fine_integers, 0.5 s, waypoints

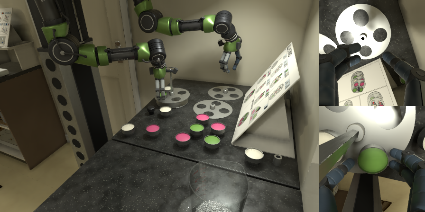R 351 70 914, 1 -1 -100, 37 -93 1, 60, tips 0 -39 145, 12 38 146, -12 38 147. L 631 295 988, 0 0 -100, 58 81 0, 37, tips 0 27 145, 12 -27 146, -12 -27 146. Base. Camera 771 -762 1353, -41 78 -48, 90 43 -7
35106,7041,91442,30784,5824,201,5960,0,-3870,14500,1152,3833,14646,-1151,3766,14679,63061,29517,98753,-9559,-29914,17,3695,0,2741,14530,1152,-2665,14641,-1151,-2663,14624,0,0,0

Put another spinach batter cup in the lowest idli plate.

35169,6629,94304,30772,5892,203,6048,0,-3917,14501,1152,3842,14648,-1151,3852,14680,63072,29530,98732,-9559,-29911,20,3676,0,2796,14556,1151,-2649,14643,-1151,-2646,14626,12,6,2
